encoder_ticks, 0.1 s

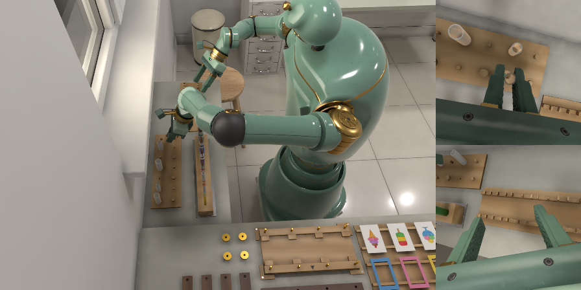R joints 43 54 -32 141 77 -95 -106, 480 -184 876, 57 35 -75, 34 -92 -17, 66. L joints 122 10 -124 94 -121 65 74, 603 36 830, 45 0 -90, 0 -100 1, 12. Torso joints 202. Base. Camera 483 788 1809, -4 -58 -81, -100 7 0
2540,2661,1688,3654,2925,964,845,66,3440,2159,633,3117,671,2784,2889,12,202,0,0,2048

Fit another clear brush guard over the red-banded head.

2543,2661,1687,3655,2928,961,848,66,3501,2241,629,3209,702,2798,2864,0,201,0,0,2048
